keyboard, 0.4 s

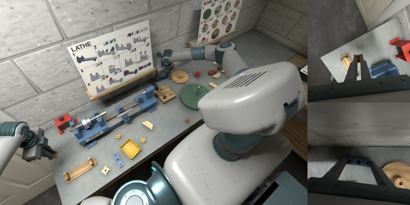R 75 912 877, -10 98 19, 89 0 46, 85. L -484 779 238, 0 100 0, -27 0 96, 11. Base. Camera 926, 1 82 58, 100 -1 0

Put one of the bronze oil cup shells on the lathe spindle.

R> x10 L> d12 r40 w24 e15 x11
